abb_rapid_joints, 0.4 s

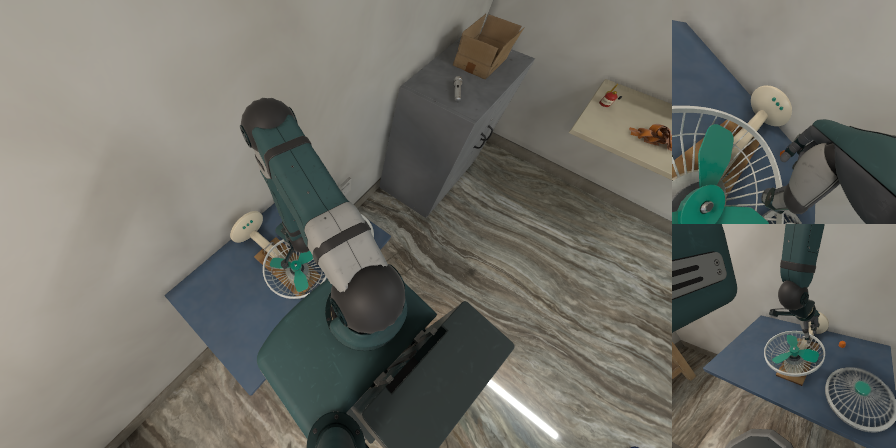R joints 11 70 125 -53 -16, 448 -67 169, 2 -18 -98, 100 4 1, 28, tips 15 17 124, 15 76 126, 6 43 74. Torso joints 961. Base. Camera -10 129 1097, 38 -34 -86, -66 -75 0
MoveAbsJ [10.5,69.6,125.2,-53.4,-16.4], vmax, fine, tool0;
g_MoveTo 27.6;
Set_thumb [14.5,17.2,124.3];
Set_index [14.8,76.4,125.7];
Set_middle [6.4,43.2,73.8];
Set_torso [961.5];
Set_base [0.0,0.0,0.0];

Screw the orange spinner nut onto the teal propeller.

MoveAbsJ [14.4,72.5,106.7,-36.8,-7.9], vmax, fine, tool0;
g_MoveTo 27.7;
Set_thumb [14.6,16.5,124.4];
Set_index [14.6,76.8,125.7];
Set_middle [6.4,43.2,73.9];
Set_base [-0.1,0.0,0.0];
